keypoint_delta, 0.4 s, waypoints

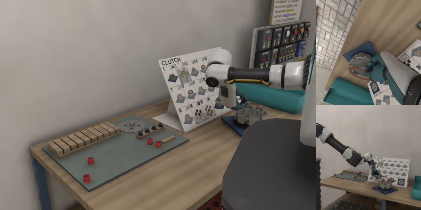R 330 389 1010, 74 37 56, -29 93 -22, 0, tips 15 42 124, 24 54 125, 6 54 125, -10 43 55, -22 41 51. Base. Camera 512, 0 37 93, 100 1 0

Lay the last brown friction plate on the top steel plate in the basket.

R502525498500487504502488506t504524489i497489495m499489494r500500500l500500500 B500500500
